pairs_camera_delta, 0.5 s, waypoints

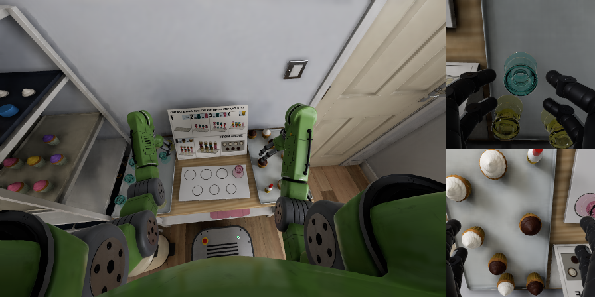R 254 34 700, 0 55 84, -100 8 -5, 126, tips 18 -74 147, 18 74 147, -18 74 147, -18 -74 147. L -345 22 830, 0 55 84, -100 7 -5, 54, tips 18 35 147, 18 -35 147, -18 -35 146, -18 35 146. Base. Camera 795, 0 -55 -84

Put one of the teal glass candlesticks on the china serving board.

R: position x=+0 y=+0 z=+0 | L: position x=+1 y=+17 z=+27 rotation rx=+0.2 ry=-0.1 rz=+0.0 grip=-1 thumb thumb_x=+0 thumb_y=+0 thumb_z=+0 index index_x=+0 index_y=+0 index_z=+0 middle middle_x=+0 middle_y=+0 middle_z=+0 ring ring_x=+0 ring_y=+0 ring_z=+0 | base forward=+0 left=+0 turn_left=+0.0
